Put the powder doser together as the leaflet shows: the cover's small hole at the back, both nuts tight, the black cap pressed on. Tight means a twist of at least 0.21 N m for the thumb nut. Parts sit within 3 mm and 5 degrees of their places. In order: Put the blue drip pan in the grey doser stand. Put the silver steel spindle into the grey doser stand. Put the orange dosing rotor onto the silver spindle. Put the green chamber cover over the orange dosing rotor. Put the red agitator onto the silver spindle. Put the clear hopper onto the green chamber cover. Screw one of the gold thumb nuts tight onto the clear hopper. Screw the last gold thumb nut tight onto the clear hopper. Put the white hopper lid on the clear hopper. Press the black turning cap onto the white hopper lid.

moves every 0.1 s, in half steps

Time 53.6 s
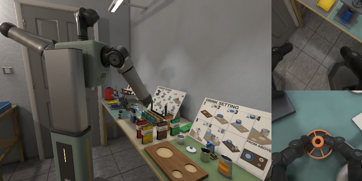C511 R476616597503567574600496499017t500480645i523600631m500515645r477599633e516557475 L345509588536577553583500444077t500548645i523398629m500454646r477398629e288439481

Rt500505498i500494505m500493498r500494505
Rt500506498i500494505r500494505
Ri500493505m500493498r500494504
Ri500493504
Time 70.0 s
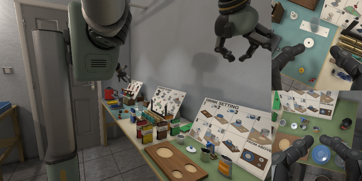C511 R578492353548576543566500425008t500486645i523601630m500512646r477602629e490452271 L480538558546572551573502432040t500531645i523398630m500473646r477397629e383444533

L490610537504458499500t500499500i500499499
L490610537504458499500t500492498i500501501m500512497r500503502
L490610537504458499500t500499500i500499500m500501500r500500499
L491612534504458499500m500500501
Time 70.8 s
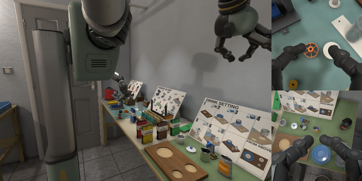C511 R578492353548576543566500425008t500486645i523601630m500512646r477602629e490452271 L476587576506568573599504488035t500528645i523397629m500475647r477403634e405494542

L493588528504468502500r500498498
L494562519503478500500
L496532511502488499500r500496497
hold
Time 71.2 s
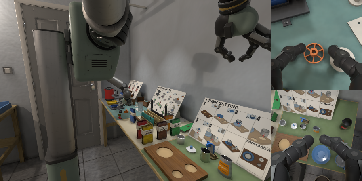C511 R578492353548576543566500425008t500486645i523601630m500512646r477602629e490452271 L475601581492567574600505506035t500528645i523397629m500475647r477405635e412507538

Lr500495496
L499498498r500496496
Lr500496497
hold
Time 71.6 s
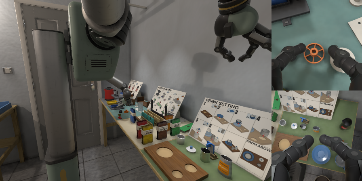C511 R578492353549576543566500425008t500486645i523601630m500512646r477602629e490452271 L475601580493567574600504506035t500528645i523397629m500475647r477400632e412507538

L500498500
L500498503
hold
hold
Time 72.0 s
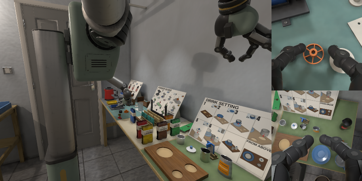C511 R578492353548576543566500425008t500486645i523601630m500512646r477602629e490452271 L475601581493567574600504506035t500528645i523397629m500475647r477398629e413507538

hold
L497510502
L494524505
L490536507500498500500
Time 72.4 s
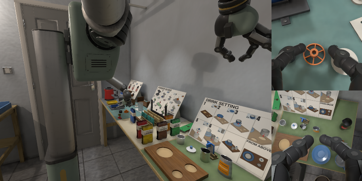C511 R578492353549576543566500425008t500486645i523601630m500512646r477602629e490452271 L475605582492567574600504506035t500528645i523397629m500475647r477397629e413507538

L490542507
L492540503
L496532501
L499528498
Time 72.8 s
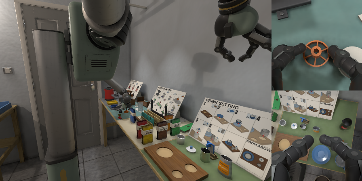C511 R578492353548576543566500425008t500486645i523601630m500512646r477602629e490452271 L474613583492567574600504507035t500528645i523397629m500475647r477397629e417510537

L499524498
L497514500
L499504498
hold
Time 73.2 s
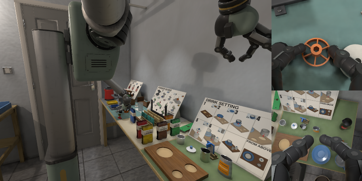C511 R578492353548576543566500425008t500486645i523601630m500512646r477602629e490452271 L474616583492566574600504507035t500528645i523397629m500475646r477397629e418511537

hold
Lt500498500m500501500
Lt500495500m500505500
Lt500491500m500509500
Lt500489500m500512500
L497500500t500497499i500501501m500504499
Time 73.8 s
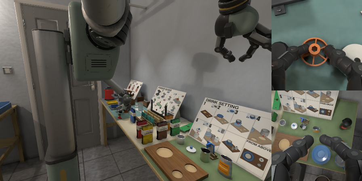C511 R578492353548576543566500425008t500486645i523601630m500512646r477602629e490452271 L474616583492566574600504507022t500521645i523397629m500482647r477397629e418512536

L497484500t500492497i500503503m500510496r500504503
L497462500t500489496i500506505m500517493r500506505
L497434500t500491497i500508506m500512496r500506505
L497422500t500495499i500507505m500504499r500506505
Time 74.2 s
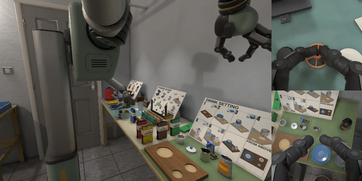C511 R578492353548576543566500425008t500486645i523601630m500512646r477602629e490452271 L474606583492567574600504507000t500512642i523404635m500495642r477403634e414508538

L498444501t500505503i500495495m500491505r500495496
Lt500503503m500493505
Lt500501501i500494496m500500501r500495496
L500500500t500501501i500497498m500499501r500498498
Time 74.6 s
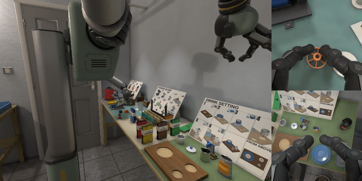C511 R578492353548576543566500425008t500486645i523601630m500512646r477602629e490452271 L474601583492567574600504507007t500514644i523398630m500490646r477398630e412505539

Lt500502501m500496501r500499499
Lt500506501m500491501
Lt500509500m500489500r500497498
Lt500511500m500489500
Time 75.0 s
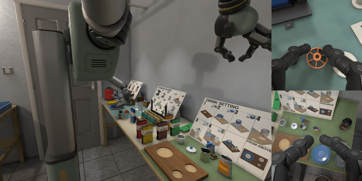C511 R578492353548576543566500425008t500486645i523601630m500512646r477602629e490452271 L474601583492567574600504507022t500520645i523398629m500481646r477398630e412505539

Lm500492500r500499499
hold
hold
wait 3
L499500498
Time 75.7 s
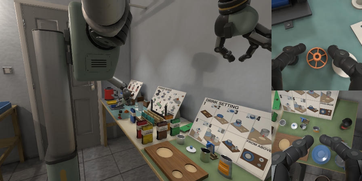C511 R578492353548576543566500425008t500486645i523601630m500512646r477602629e490452271 L474601583492567574600504507035t500527645i523398629m500475647r477398629e412505539

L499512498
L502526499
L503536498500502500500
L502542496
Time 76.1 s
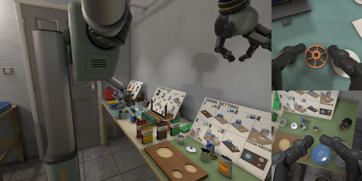C511 R578492353549576543566500425008t500486645i523601630m500512646r477602629e490452271 L474606583492567574600504507035t500527645i523398629m500475647r477398629e414507538

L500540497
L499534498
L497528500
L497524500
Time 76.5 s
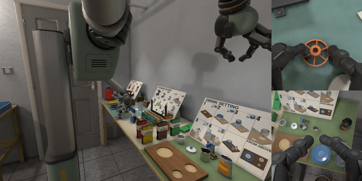C511 R578492353548576543566500425008t500486645i523601630m500512646r477602629e490452271 L475614582492567574600505506035t500527645i523398629m500475647r477398629e418511537

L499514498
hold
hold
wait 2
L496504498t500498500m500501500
